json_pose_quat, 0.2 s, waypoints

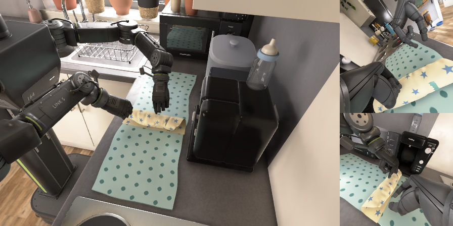R 451 -7 101, -2 43 -90, 100 2 -1, 6, tips 12 26 105, 13 52 105, 6 36 62, -8 34 55, -18 33 50. L 553 52 66, 1 -14 -99, -21 97 -14, 0, tips 18 -37 67, 15 -39 104, 5 -37 63, -8 -34 56, -19 -32 50. Camera 709 -511 615, -13 71 -69, 98 21 3
{"right": {"position": [0.451, -0.007, 0.101], "rotation": [0.161, -0.686, -0.694, -0.149], "gripper": 0.006, "thumb": [0.012, 0.026, 0.105], "index": [0.013, 0.052, 0.105], "middle": [0.006, 0.036, 0.062], "ring": [-0.008, 0.034, 0.055], "little": [-0.018, 0.033, 0.050]}, "left": {"position": [0.553, 0.052, 0.066], "rotation": [0.004, 0.106, -0.992, 0.070], "gripper": 0.000, "thumb": [0.018, -0.037, 0.067], "index": [0.015, -0.039, 0.104], "middle": [0.005, -0.037, 0.063], "ring": [-0.008, -0.034, 0.056], "little": [-0.019, -0.032, 0.050]}}

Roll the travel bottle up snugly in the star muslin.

{"right": {"position": [0.452, -0.007, 0.100], "gripper": 0.005, "middle": [0.005, 0.036, 0.062]}, "left": {"position": [0.555, 0.040, 0.065], "rotation": [-0.004, 0.104, -0.992, 0.071], "thumb": [0.017, -0.038, 0.067], "index": [0.014, -0.043, 0.105], "little": [-0.018, -0.033, 0.051]}}
